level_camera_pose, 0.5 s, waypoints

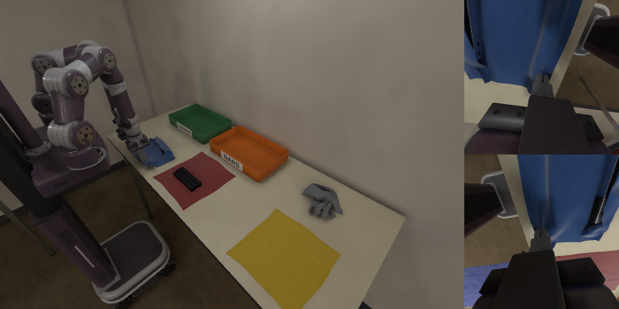R -479 709 877, 0 100 1, 72 0 69, 2. L -580 717 996, -5 100 3, -72 -2 -69, 1. Base. Camera 760, -2 62 78, 100 3 0
R380677469500600501572500569002 L355679499495600503428498431001 B500500500

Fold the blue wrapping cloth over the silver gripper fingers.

R388665475495600502572502569000 L364663506495600499428495431000
